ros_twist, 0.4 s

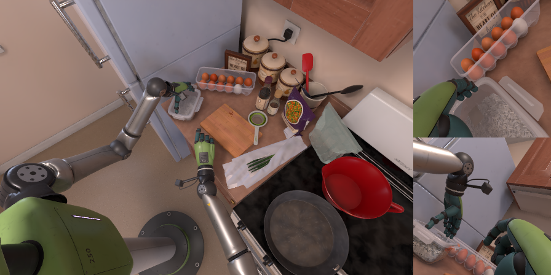R 549 113 93, 51 66 -56, 34 44 83, 41, tips 15 8 117, 15 86 118, 6 44 74, -10 40 66, -22 39 60. L 632 330 72, 1 -4 -100, -94 -34 1, 96, tips 16 25 116, 21 -118 116, 3 -119 119, -12 -119 114, -28 -115 94. Camera 368 -218 830, 25 38 -89, 75 -66 -8

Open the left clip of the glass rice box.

right_twist: {linear: {x: 0.000, y: 0.000, z: 0.000}, angular: {x: 0.00, y: 0.00, z: 0.00}}
right_gripper: {position: 0.041}
right_thumb: {thumb_x: 0.000, thumb_y: 0.000, thumb_z: 0.000}
right_index: {index_x: 0.000, index_y: 0.000, index_z: 0.000}
right_middle: {middle_x: 0.000, middle_y: 0.000, middle_z: 0.000}
right_ring: {ring_x: 0.000, ring_y: 0.000, ring_z: 0.000}
right_little: {little_x: 0.000, little_y: 0.000, little_z: 0.000}
left_twist: {linear: {x: 0.004, y: 0.001, z: -0.001}, angular: {x: -0.05, y: -0.04, z: 0.98}}
left_gripper: {position: 0.096}
left_thumb: {thumb_x: 0.000, thumb_y: 0.000, thumb_z: 0.000}
left_index: {index_x: 0.000, index_y: 0.000, index_z: 0.000}
left_middle: {middle_x: 0.002, middle_y: 0.001, middle_z: -0.002}
left_ring: {ring_x: 0.000, ring_y: 0.000, ring_z: 0.000}
left_little: {little_x: 0.000, little_y: 0.000, little_z: 0.000}
